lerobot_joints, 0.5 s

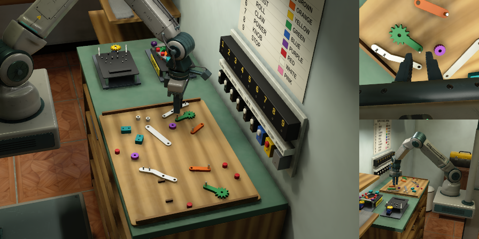R joints -24 46 -47 105 44 49 -15, 555 -89 65, 0 0 -100, -51 -86 0, 23. Torso joints 480. Base. Camera 127 -1375 1038, 26 76 -60, 95 -30 3
{"j1.pos": -24.0, "j2.pos": 46.0, "j3.pos": -47.2, "j4.pos": 105.0, "j5.pos": 44.1, "j6.pos": 49.2, "j7.pos": -14.7, "grip.pos": 21, "t1.pos": 479.9, "forward.pos": 0.0, "left.pos": 0.0, "turn_left.pos": 0.0}

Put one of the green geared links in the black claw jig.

{"j1.pos": -26.0, "j2.pos": 49.6, "j3.pos": -50.4, "j4.pos": 105.5, "j5.pos": 49.7, "j6.pos": 50.1, "j7.pos": 2.6, "grip.pos": 21, "t1.pos": 480.0, "forward.pos": 0.0, "left.pos": 0.0, "turn_left.pos": 0.0}
